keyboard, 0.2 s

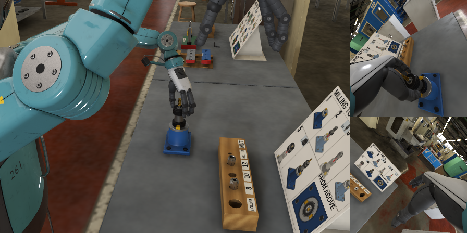R 104 161 559, 0 100 0, 100 0 2, 96, tips 15 -12 123, 21 106 124, 4 106 125. L 31 550 1075, 0 100 0, -56 0 83, 58, tips 15 -10 124, 22 -84 126, 4 -84 125. Base. Camera 691, 1 48 88, 100 -3 0

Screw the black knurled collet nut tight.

L> w1 q14
